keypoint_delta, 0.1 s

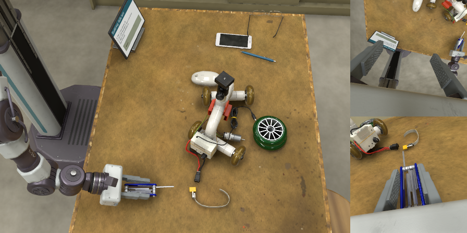R -104 1059 367, 93 36 0, 1 -2 -100, 36. L -49 605 827, 0 100 0, -9 0 -100, 104. Camera 1896, -2 86 50, 100 2 0

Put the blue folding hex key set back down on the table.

R506515479500499463499501536 L500500501500500499500500499
